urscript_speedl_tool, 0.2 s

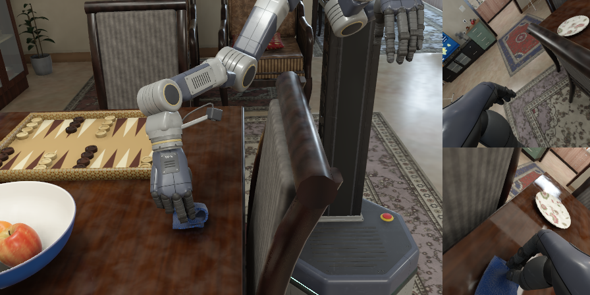R -94 534 728, 7 99 10, 11 10 -99, 0, tips 15 36 126, 24 48 125, 6 49 126, -10 43 56, -22 42 51. L 318 260 886, 0 100 0, 4 0 100, 96, tips 15 12 123, 21 -106 124, 4 -106 125, -13 -107 122, -28 -104 102. Camera 1316, -2 47 88, 100 5 0

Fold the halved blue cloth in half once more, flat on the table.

speedl(in_tool([-0.012, -0.026, -0.037, 0.00, 0.01, 0.06]), a=5) # right
rq_move(255) # right
set_thumb([0.000, 0.000, 0.000]) # right
set_index([0.000, 0.000, 0.000]) # right
set_middle([0.000, 0.000, 0.000]) # right
set_ring([0.000, 0.000, 0.000]) # right
set_little([0.000, 0.000, 0.000]) # right
speedl(in_tool([0.000, 0.000, 0.000, 0.00, 0.00, 0.00]), a=5) # left
rq_move(0) # left
set_thumb([0.000, 0.000, 0.000]) # left
set_index([0.000, 0.000, 0.000]) # left
set_middle([0.000, 0.000, 0.000]) # left
set_ring([0.000, 0.000, 0.000]) # left
set_little([0.000, 0.000, 0.000]) # left
